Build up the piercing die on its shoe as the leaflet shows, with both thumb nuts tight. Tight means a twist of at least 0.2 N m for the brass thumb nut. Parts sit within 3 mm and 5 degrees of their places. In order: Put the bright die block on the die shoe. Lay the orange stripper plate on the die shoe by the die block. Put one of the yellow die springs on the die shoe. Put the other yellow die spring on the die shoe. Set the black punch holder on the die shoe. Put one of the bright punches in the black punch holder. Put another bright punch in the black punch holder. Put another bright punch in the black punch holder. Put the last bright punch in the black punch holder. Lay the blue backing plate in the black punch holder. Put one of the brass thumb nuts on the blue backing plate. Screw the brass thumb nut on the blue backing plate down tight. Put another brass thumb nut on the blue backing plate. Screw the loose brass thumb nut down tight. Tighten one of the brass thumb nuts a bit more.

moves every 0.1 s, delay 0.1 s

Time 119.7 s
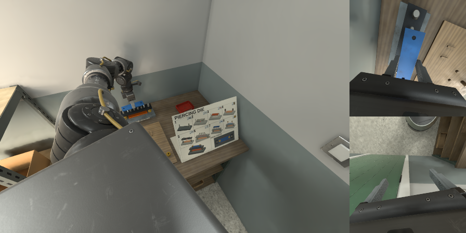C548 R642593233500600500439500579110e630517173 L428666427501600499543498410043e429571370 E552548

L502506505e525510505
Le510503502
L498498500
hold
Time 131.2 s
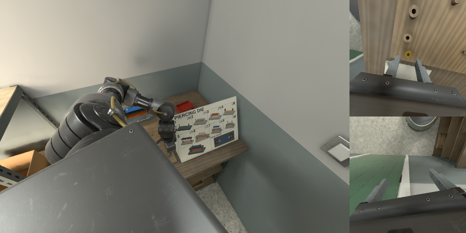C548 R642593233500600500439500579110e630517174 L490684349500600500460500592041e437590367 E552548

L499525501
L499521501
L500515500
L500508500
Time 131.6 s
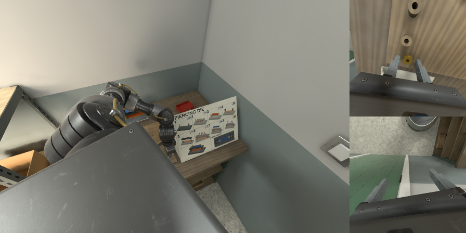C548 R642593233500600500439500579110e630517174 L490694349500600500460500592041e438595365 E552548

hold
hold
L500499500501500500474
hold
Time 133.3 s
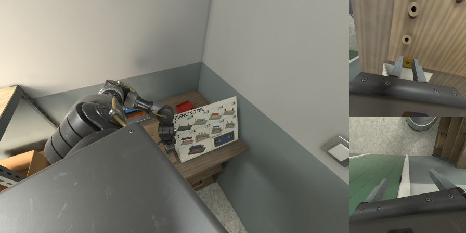C548 R642593233500600500439500579110e630517174 L490688349500600501460499592025e437592366 E552548

hold
L495499504500498500500
L487496511500495500500
L477493520500491500500
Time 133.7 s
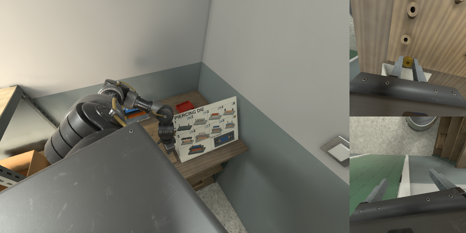C548 R642593233500600500439500579110e630517174 L489688350500600501458499591025e436592366 E552548

L468490529500488500500
L463489534500486500500
L460488537500486500500
L461488536500486500500
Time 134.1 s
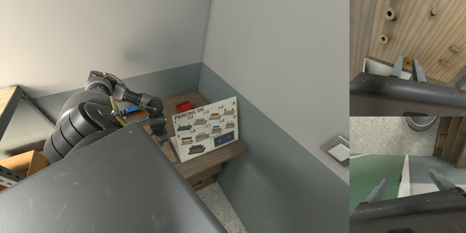C548 R642593233500600500439500579110e630517174 L476684362499600500443499582025e426582366 E552548

L461487537500485500500
L461488536500485500500
L462488536500485500500
L461488537501485500500
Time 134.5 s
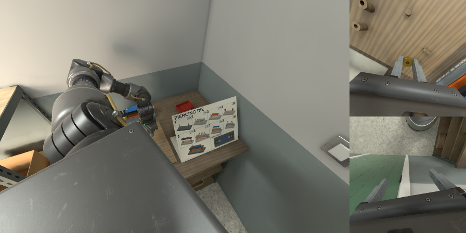C548 R642593233500600500439500579110e630517174 L460679377499600500428499569025e416570365 E552548

L462488537501485500500
L462488537501485500500
L463487538500485500500
L463488539500485500500
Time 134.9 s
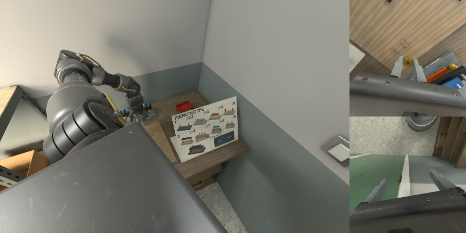C548 R642593233500600500439500579110e630517174 L445674393500600501414499552025e412562363 E552548

L464488539500486500500
L464488540501485501500
L465488540501485501500
L465489540501486501500
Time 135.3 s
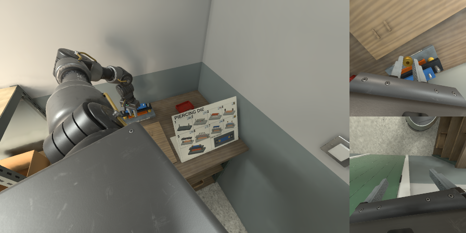C548 R642593233500600500439500579110e630517174 L430670409499600500405499533025e411561363 E552548

L468489538501487500500
L472493533500488500500e529521513
L480501523500491501500e533521514
L490506514e529518511
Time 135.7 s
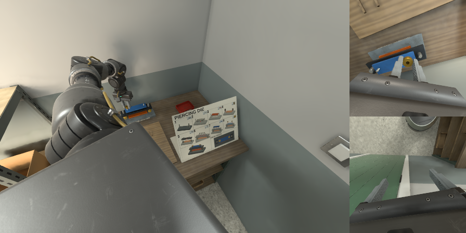C548 R642593233500600500439500579110e630517174 L418666423500600500401500515025e419568366 E552548

L496506505501498501500e515512505
Le504504502
L499499500500500500500e501499501
hold
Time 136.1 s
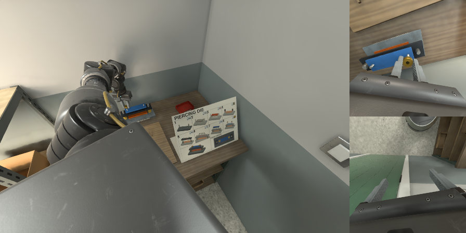C548 R642594233500600500439500579110e630518174 L416669425499600501401499512025e426573369 E552548

L500499500
hold
hold
L500502498
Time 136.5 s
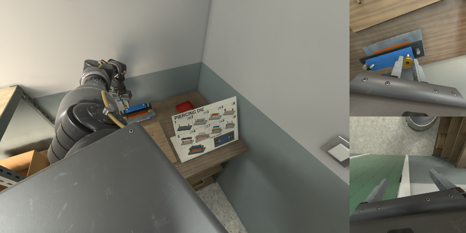C548 R642593233500600500439500579110e630517174 L416668425499600501401499512025e426572369 E552548

L500504497499500500500
L500506498
L500507499
L500507500
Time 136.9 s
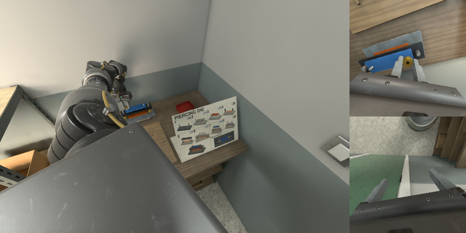C548 R642593233500600500439500579110e630517174 L416670424499600500401499512025e428575369 E552548

L500507500
hold
L500501500
hold
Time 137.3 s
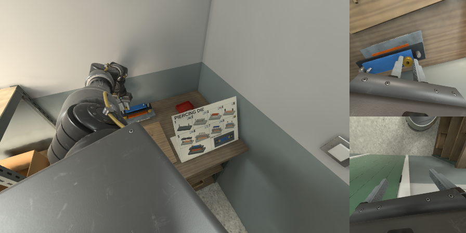C548 R642593233500600500439500579110e630517174 L416672425499600500401499512025e429576370 E552548

hold
L500502500500523500500
L500502500500546500500
L500502499500558500500
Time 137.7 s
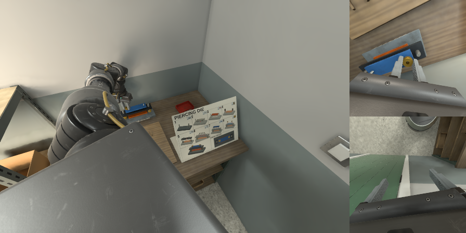C548 R642593233500600500439500579110e630517174 L416672425499600500405499531025e429576370 E552548

L500502499500558500500
L500502499499558500500
L500502499499558500500
L501502499500559500500
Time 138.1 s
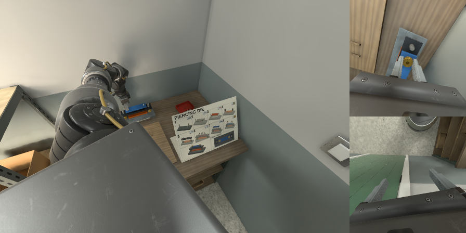C548 R642593233500600500439500579110e630517174 L416672425499600500457500591024e427573370 E552548

L501502498500559500500
L500502498499559500500
L500502498499559500500
L500502498499558500500
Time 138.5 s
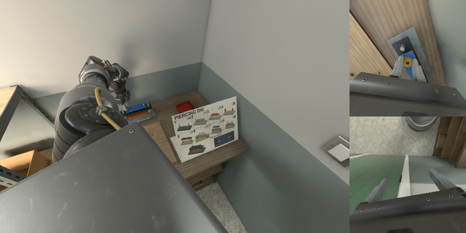C548 R642593233500600500439500579110e630517174 L416672425499600500537500593024e426570370 E552548

L500502497499558500500
L500502497499559500500
L500502497499558500500
L500502497499558500500
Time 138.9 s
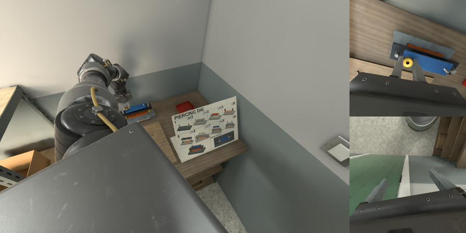C548 R642593233500600500439500579110e630517174 L416672425499600500593501536024e426569370 E552548

L500502497499558500500
L500502497499559500500
L500502497499558500500
L500502497499558500500e500502500
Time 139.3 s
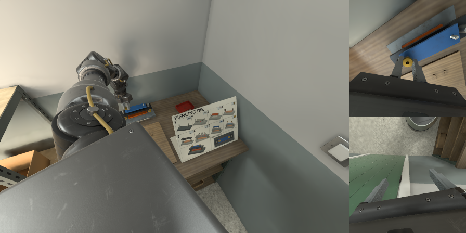C548 R642593233500600500439500579110e630517174 L416672425499600501590501457024e426567370 E552548

L500502497499558500500
L499502497499558500500
L499502497499555500500
L499502497499536500500e501503500
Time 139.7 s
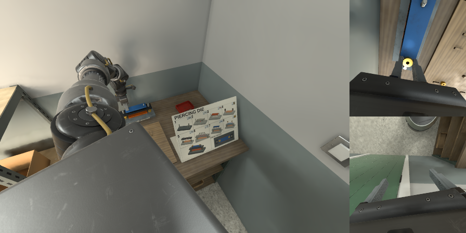C548 R642593233500600500439500579110e630517174 L416672425499600501531501405024e426566370 E552548

L499502497499515500500
hold
hold
hold
L499502497499500500515
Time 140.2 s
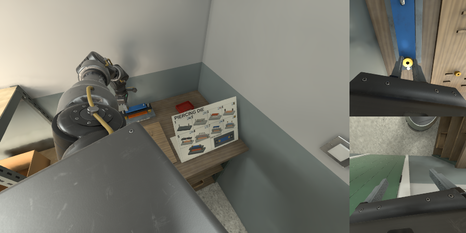C548 R642594233500600500439500579110e630517174 L416672425499600501509501400024e426567370 E552548

L499502497499500500511
hold
hold
hold
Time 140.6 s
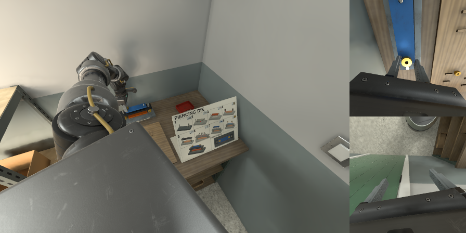C548 R642593233500600500439500579110e630517174 L416673424499600500508500400035e426567370 E552548

hold
L500500500500487500500
L500500500500465500500
L500500500500448500500
L500500500500443500500
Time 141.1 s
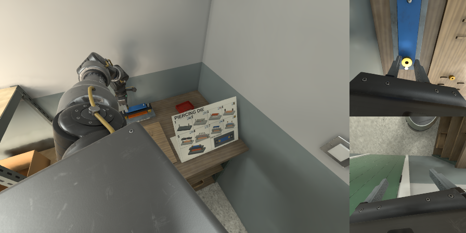C548 R642593233500600500439500579110e630517174 L416673424499600500530500404035e426568370 E552548

L500499500500441500500
L501499500501441500500
L500499501501441500500
L500500501500442499500
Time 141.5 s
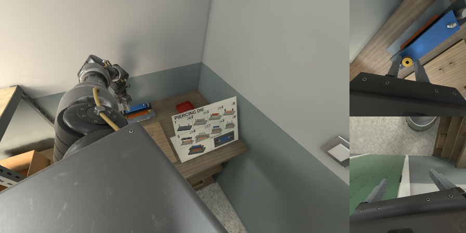C548 R642593233500600500439500579110e630517174 L416673424500600500590500457035e425570369 E552548

L500500500500441499500
L500500500500441500500
L500499501500442500500
L500500501500441500500
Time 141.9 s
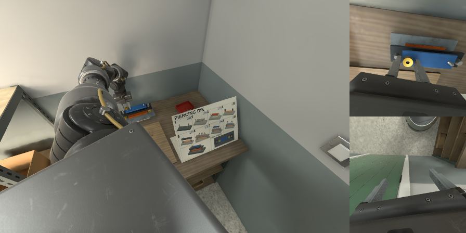C548 R642593233500600500439500579110e630517174 L416673424500600501593500537035e425572369 E552548

L500500500500441500500
L501500499500442500500
L500499500500442499500e499501499
L500499500501442499500
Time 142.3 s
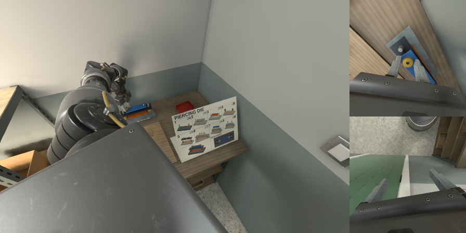C548 R642594233500600500439500579110e630517174 L416673425499600501535499594035e426574369 E552548

L499499501501441500500
L499499500500441500500
L501500500500441499500
L500500500500442499500
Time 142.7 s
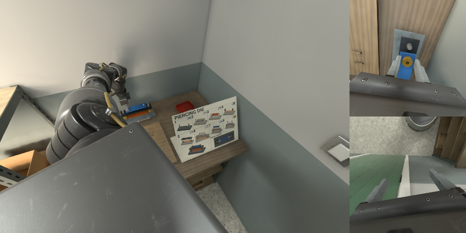C548 R642593233500600500439500579110e630517174 L416672425499600502455498589035e426576369 E552548

L500500500500441499500
L500500499500442499500e514507503
L501500499500441499500e508502502
L500500499500442500500
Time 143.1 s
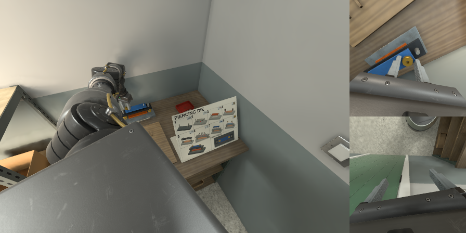C548 R642593233500600500439500579110e630517174 L416672425499600501404498527035e432579370 E552548

L500499500500441500500
L500500500500441499500
L500500500500450499500
L500500500500468499500e497499500
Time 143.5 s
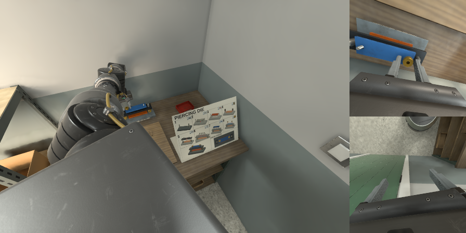C548 R642594233500600500439500579110e630517174 L416672424498600500415499447035e436580371 E552548

L500500500500483500500
L499499500500493500500
hold
hold
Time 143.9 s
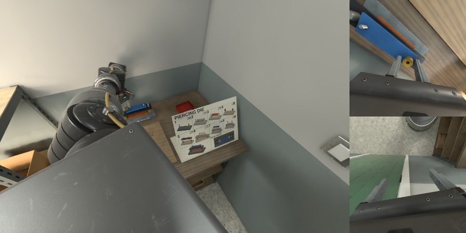C548 R642593233500600500439500579110e630517174 L416672424499600500436499423035e436580371 E552548

L500500500500501500477
hold
hold
L500500500
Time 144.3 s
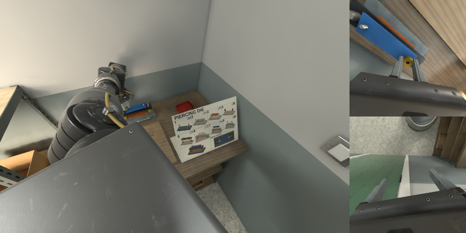C548 R642593233500600500439500579110e630517174 L416672424499600500436499423024e436580371 E552548

L500500500500512500500
L500500500500532500500
L500500500500549501500
L500500500500554501500
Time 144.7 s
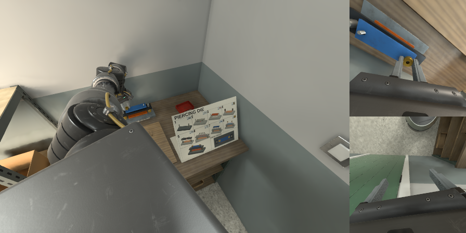C548 R642594233500600500439500579110e630517174 L416672425499600500422499437024e433579370 E552548

L500500499499556501500
L500500499499556501500
L500500499500555501500
L500500499500556501500
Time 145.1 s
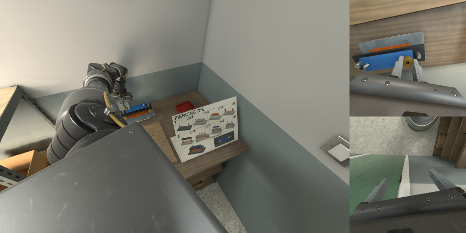C548 R642593233500600500439500579110e630517174 L416672425499600501400499510024e427575369 E552548

L500501499500556501500
L500501499500556502500
L500501499500556502500
L500501499500555501500
